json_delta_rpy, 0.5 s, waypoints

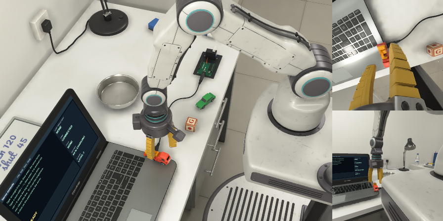R 416 137 84, 0 0 -100, -13 -99 0, 63. Camera 134 768 1072, 24 -60 -77, -94 -34 -3

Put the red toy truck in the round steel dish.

{"arm": {"position": {"x": 2.0, "y": -0.7, "z": -46.8}, "rotation": {"roll": -0.1, "pitch": -0.1, "yaw": 0.5}, "grip": 0.61}}
